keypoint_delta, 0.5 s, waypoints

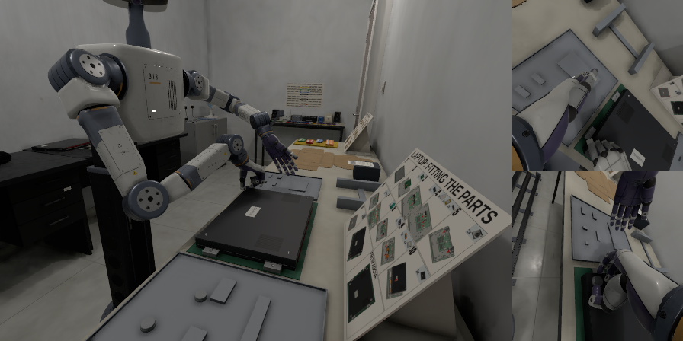R -10 360 898, 2 100 2, 76 -3 65, 14, tips 15 27 106, 20 67 108, 6 45 69, -10 42 63, -22 41 57. L 105 270 966, 1 50 -86, -70 -61 -37, 30, tips 56 -104 74, 27 -143 97, 4 -154 102, -18 -145 97, -40 -123 85. Base. Camera 380, 1 30 95, 100 -3 0

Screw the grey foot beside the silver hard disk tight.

R500500500511500508490501490t494511499i506487498m500500500r500500500l500500500 L500500500503503501497497498t501500500i500500500m500501501r500500500l500500500 B500500500
